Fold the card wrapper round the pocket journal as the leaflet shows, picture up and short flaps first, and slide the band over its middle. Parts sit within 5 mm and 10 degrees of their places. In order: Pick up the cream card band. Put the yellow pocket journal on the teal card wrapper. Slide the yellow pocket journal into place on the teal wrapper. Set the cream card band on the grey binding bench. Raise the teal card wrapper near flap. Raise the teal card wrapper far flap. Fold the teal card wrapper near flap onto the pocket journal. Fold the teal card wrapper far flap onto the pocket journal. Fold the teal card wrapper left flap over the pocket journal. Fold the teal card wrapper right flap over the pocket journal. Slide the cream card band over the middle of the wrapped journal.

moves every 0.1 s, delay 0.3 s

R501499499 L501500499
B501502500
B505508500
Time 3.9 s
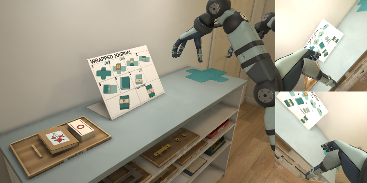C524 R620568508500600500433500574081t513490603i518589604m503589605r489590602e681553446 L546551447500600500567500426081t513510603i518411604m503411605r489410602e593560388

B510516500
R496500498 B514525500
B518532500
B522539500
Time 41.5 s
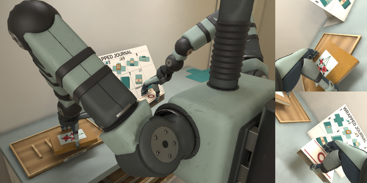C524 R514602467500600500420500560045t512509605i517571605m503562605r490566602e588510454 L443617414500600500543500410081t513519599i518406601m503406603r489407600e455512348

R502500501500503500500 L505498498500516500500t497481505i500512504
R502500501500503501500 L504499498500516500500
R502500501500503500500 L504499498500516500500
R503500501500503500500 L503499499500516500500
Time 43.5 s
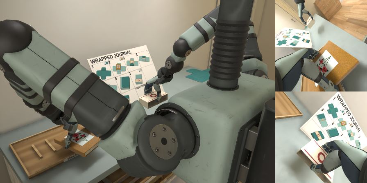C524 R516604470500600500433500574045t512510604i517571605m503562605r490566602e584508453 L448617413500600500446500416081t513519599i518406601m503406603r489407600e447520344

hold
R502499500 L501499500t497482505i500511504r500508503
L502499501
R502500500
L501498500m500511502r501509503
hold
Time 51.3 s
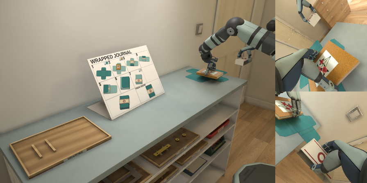C524 R685604628500600500433500574045t512509604i518571605m503562605r489566602e753508610 L621620606500600500430500429081t512520599i518406601m503407604r489408602e619534530

L504504520500503501500
L504506520500503502500t498479505m500511501
L504506521501503502500
L503507521501503502500
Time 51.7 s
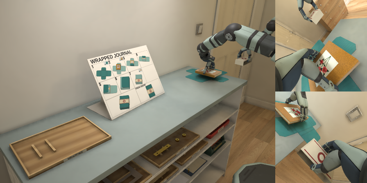C524 R685604628500600500433500574045t512509604i517571605m503562605r489565602e753508610 L622621616500600500426500433081t512520599i518406601m503407604r489408602e622542538

L502507518
L502506514500502501500
L501503509
L501502505501501501500
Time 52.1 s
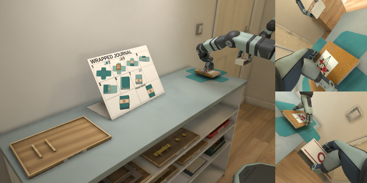C524 R685604628500600500433500574045t512509604i517571605m503562605r490565602e753508610 L624625627497600500423498436081t513519599i518406601m503407604r489408602e628556547

L501500501t496479505i501509503
hold
L501498497500500500500
hold
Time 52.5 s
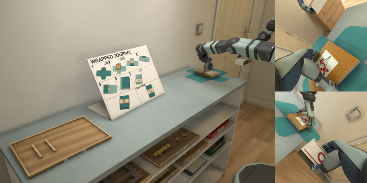C524 R685604628500600500433500574045t512509604i517571605m503562605r490565602e753508610 L624627630497600501422498438081t514519599i518406601m503407604r489408602e632562550

hold
hold
Lt495479505r501510503
L501498497
L501498496
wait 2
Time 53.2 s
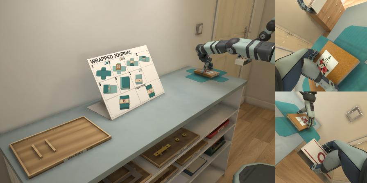C524 R685604628500600500433500574045t512509604i517571605m503562605r490565602e753508610 L624627630497600501422498438081t513519599i518406601m503407604r490407602e632563550

hold
L501498497
hold
L500498497
L500499497500501500500
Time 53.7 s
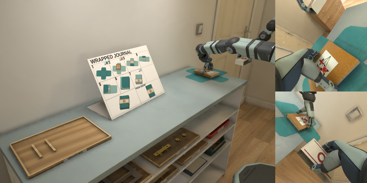C524 R685604628500600500433500574045t512509604i517571605m503562605r490565602e753508610 L624627630497600501422498438081t513519599i518406601m503407604r490407602e631562550

L500500497
L501501497
L501501498
L501501497
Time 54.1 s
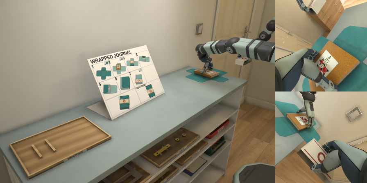C524 R685604628500600500433500574045t512509604i517571605m503562605r490565602e753508610 L624627629497600501421498438081t513519599i518406601m503407604r490407602e631562550

L501501497
L501501498
hold
L501500498
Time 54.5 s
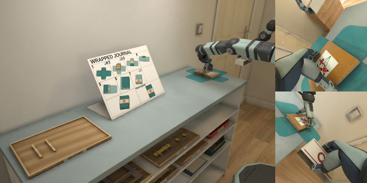C524 R685604628500600500433500574045t512509604i517571605m503562605r490565602e753508610 L624628629497600501421498438081t513519599i518406601m503407604r490407602e632563550

hold
hold
L501500498
hold
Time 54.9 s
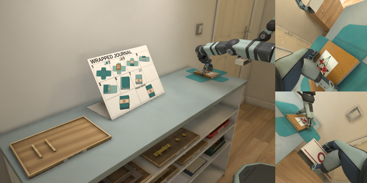C524 R685604628500600500433500574045t512509604i517571605m503562605r490565602e753508610 L624629630497600501421498438081t513519599i518406601m503407604r490407602e632564550

L501498497
hold
hold
hold
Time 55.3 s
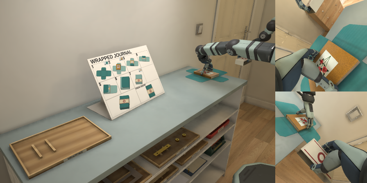C524 R685603628500600500433500574045t512509604i517571605m503562605r490565602e753508610 L624629630497600501421498438081t512519599i518406601m503407604r490407602e632564551

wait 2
L500499498t499482505i500508503m500510502r500508502
Lt499493503i500503501m500504501r500504501
Lt499500500i500499500m500499500r500499500
L502499497t499500500r500499500
